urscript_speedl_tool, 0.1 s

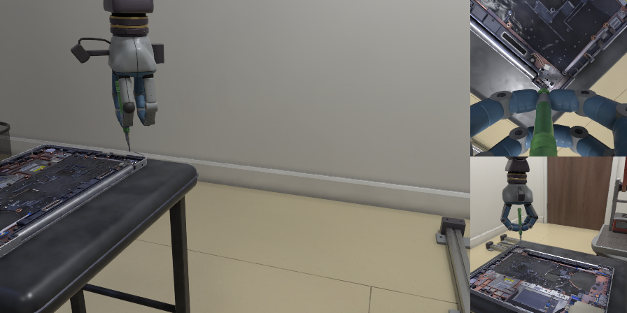R -172 192 705, -3 100 3, -40 -5 91, 5, tips 19 -14 131, 18 7 131, -18 4 133, -18 -5 134. Camera 751, 0 34 94, 100 0 0

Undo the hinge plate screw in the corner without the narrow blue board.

speedl(in_tool([0.067, -0.093, -0.038, -0.15, -0.26, -0.45]), a=5)
rq_move(255)
set_thumb([0.000, 0.000, 0.000])
set_index([0.000, 0.000, 0.010])
set_middle([0.000, -0.001, 0.010])
set_ring([0.000, -0.012, 0.011])
